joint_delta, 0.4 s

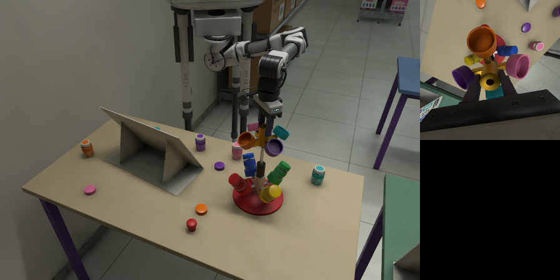R joints -61 111 85 93 69 93 -139, 750 102 323, 1 0 -100, -96 -26 -1, 38. Torso joints 680. Base. Camera 1608 -149 926, -80 6 -59, 9 100 -2

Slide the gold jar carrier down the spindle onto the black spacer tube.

R498495505506505494498462 B500500500
